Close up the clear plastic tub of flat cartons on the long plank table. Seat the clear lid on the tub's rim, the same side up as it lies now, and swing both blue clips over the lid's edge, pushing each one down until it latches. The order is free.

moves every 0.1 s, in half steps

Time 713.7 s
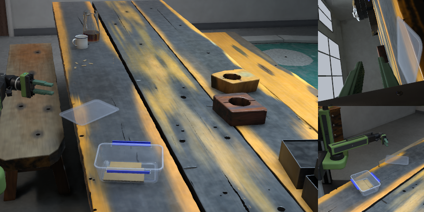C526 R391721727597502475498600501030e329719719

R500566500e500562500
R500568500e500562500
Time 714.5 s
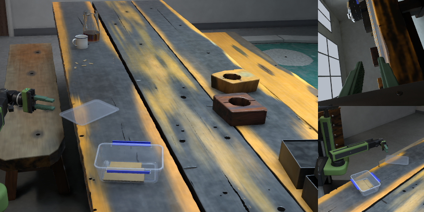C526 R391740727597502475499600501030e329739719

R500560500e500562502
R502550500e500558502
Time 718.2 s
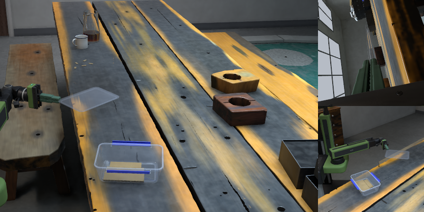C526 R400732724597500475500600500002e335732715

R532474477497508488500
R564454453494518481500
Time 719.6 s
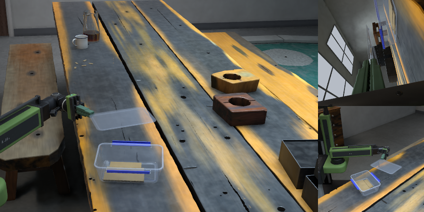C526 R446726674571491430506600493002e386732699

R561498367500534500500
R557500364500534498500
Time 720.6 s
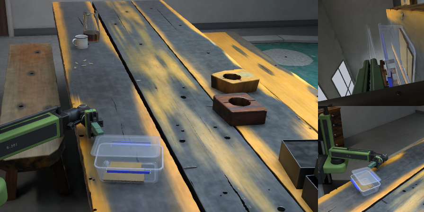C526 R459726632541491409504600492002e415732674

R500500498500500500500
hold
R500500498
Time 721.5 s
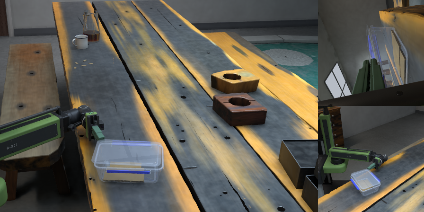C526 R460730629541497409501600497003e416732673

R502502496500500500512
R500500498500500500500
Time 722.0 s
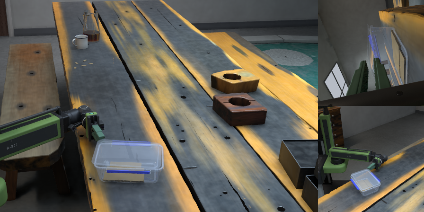C526 R460730629541497409501600497014e416732672

R490500521
R490498523
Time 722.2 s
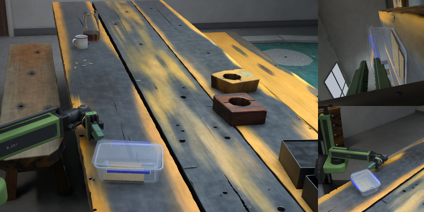C526 R460730630541497409501600497014e415732674

R494496517
hold
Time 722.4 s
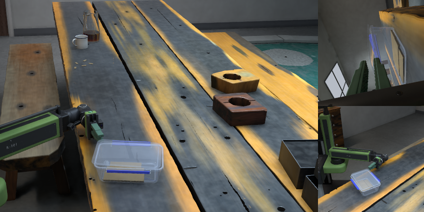C526 R459730632541497409501600497014e415732675

R498498504
R498498502500500500500
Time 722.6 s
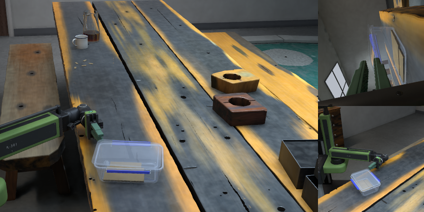C526 R459730633541497409501600497014e415732675

R498498500500500500486
R500500500
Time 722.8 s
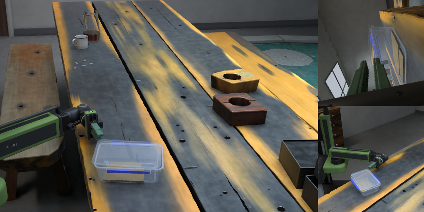C526 R459730633541497409501600497006e415732675

R500500500
hold
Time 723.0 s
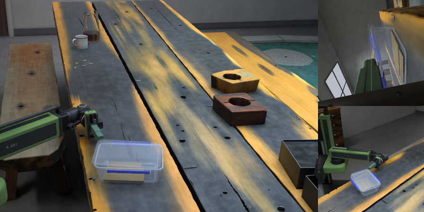C526 R459730633541497409501600497000e415732675

R500496498498496500500
R502492496498490498500
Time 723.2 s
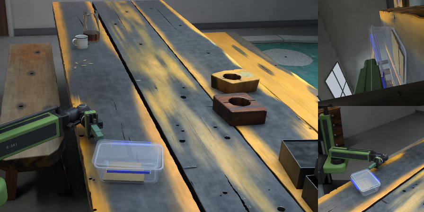C526 R459729632542496409501600497000e414732675

R505492489496488498500
R512494483498490498500
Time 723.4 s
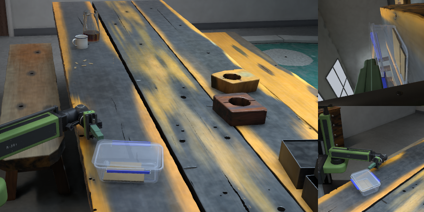C526 R459729632545495411502600496000e413732674

R516496476
R518498476
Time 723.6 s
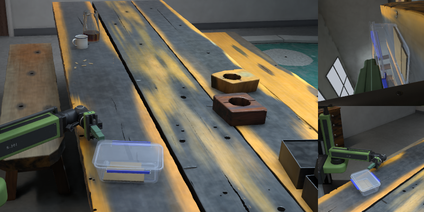C526 R461729630546495411502600496000e412732672

R516498480
R513498487
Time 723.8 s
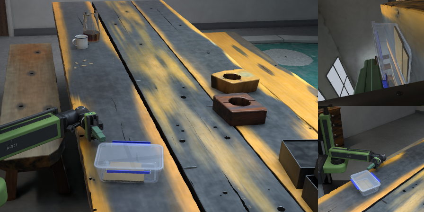C526 R462728628546495411503600495000e413732670

R504494500498500500500
R493488515496500498500
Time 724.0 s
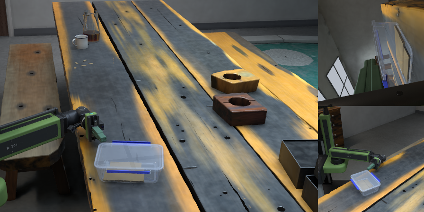C526 R462728628546494411503600495000e414732669

R488486521496500498500
R490490517496500498500
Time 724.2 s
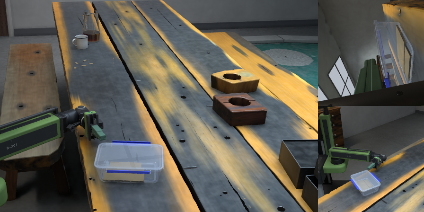C526 R461727630546493412503600494000e413732671

hold
hold
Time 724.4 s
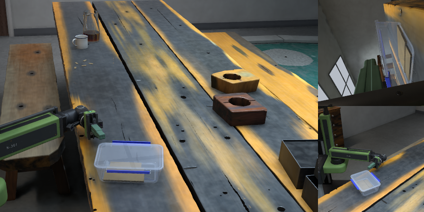C526 R461727631546492412503600493000e413732672

R500498502
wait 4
R500492500e500492500
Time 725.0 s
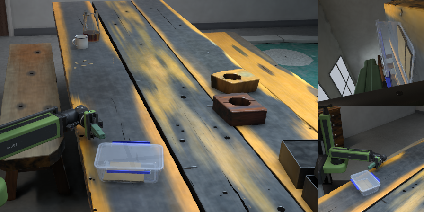C526 R461726631546492412504600493000e413732672

R500478500e500476500
R500458500e500460498
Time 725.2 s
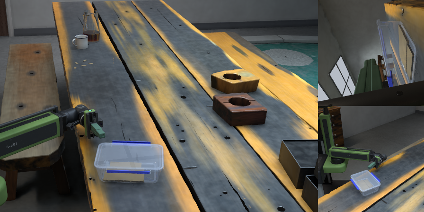C526 R461725631546492412504600493000e413731672

R500440500e500446498
R500426500e500440498
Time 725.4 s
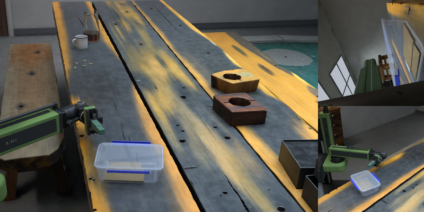C526 R461720631546491412504600492000e413727672

R500426500e500438498
R500428500e500438498
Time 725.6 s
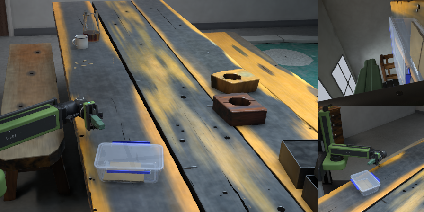C526 R461715631546491412504600491000e413722672

R500432500e500438498
R500432500e500438500
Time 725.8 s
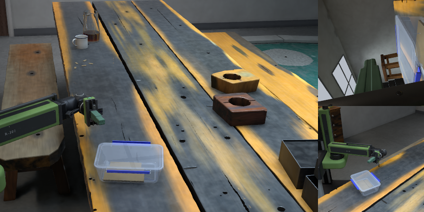C526 R461709631546490412504600491000e413717672

R500434500e500438500
R500444500e500438500
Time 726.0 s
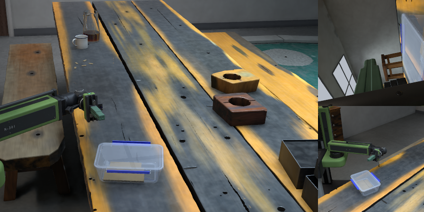C526 R461704631546490412504600491000e413712672

R500460500e500452500
hold
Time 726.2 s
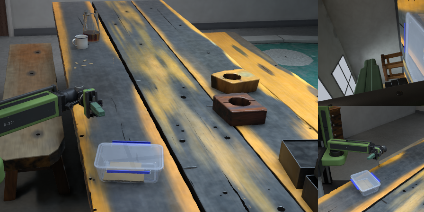C526 R461701631546492412504600493000e413707672

hold
hold
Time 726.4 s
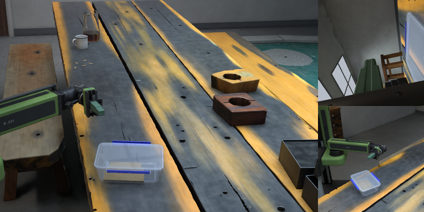C526 R461701631546492412504600493000e413706672

hold
R544522516507490505500
R587544529515482513500
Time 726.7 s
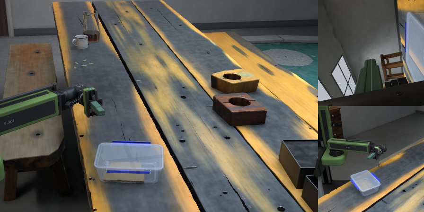C526 R462701631547493412503600493000e413706672

R621568542524474518500
R631584545528472521500
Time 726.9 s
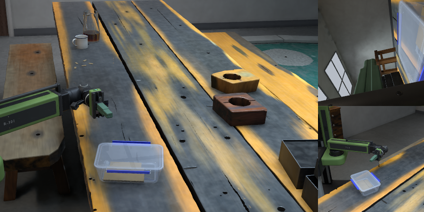C526 R471706634552499415499600499000e418706673

R625600544537474524500
R612614537541476526500
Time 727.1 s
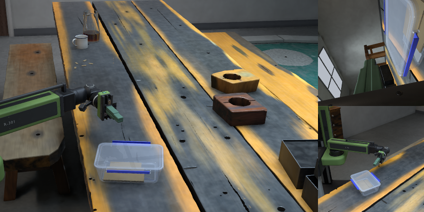C526 R481712637558509419493600507000e424706674

R581620526545482528500
R550618513543488530500
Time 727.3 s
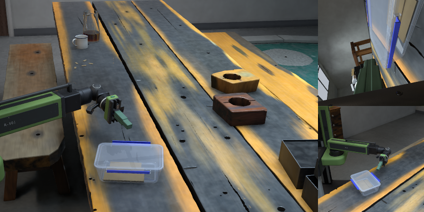C526 R489721640561523424485597517000e429706674

R521612504541494530500
R504600496537498530500
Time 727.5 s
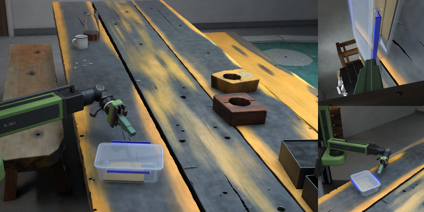C526 R491730640560536428477593527000e432706672

R496572480526498521500
R495540466
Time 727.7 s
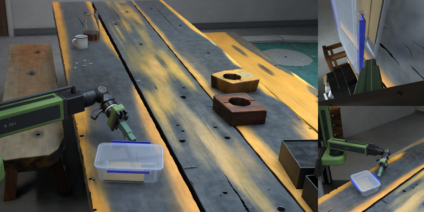C526 R491737639557546432471589535000e433706669

R497506468502500502500
R500482478493500495500
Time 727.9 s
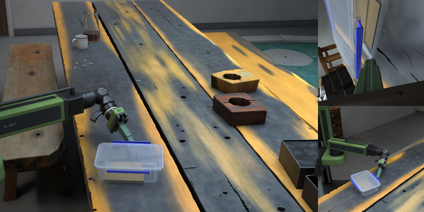C526 R491738636557548433469588537000e433706666

R501470486489500491500
R500468484489500489500
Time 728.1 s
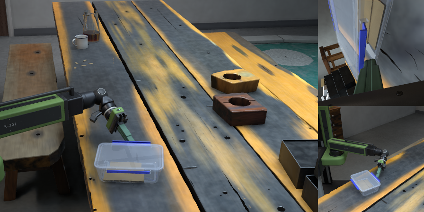C526 R491736635558545432471589534000e432706666

R500470482489500491500
R500474482491500493500
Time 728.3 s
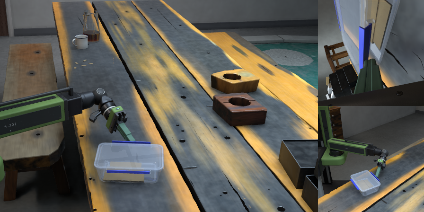C526 R491734634559542431473591532000e431706665

R500486484
R501494488
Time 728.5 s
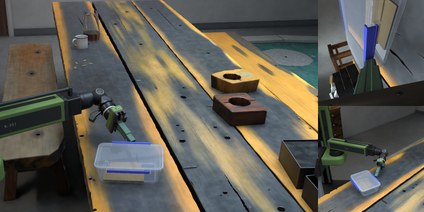C526 R491732632559539430475592530000e431706664

R502486498496500496500
R503472512489500491500
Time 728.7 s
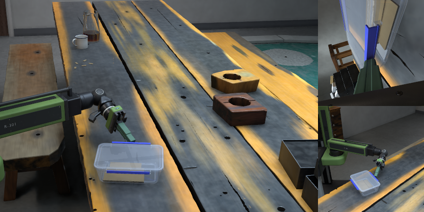C526 R491732632560539430475592530000e431706664

R502458522485500487500
R501454528485500487500
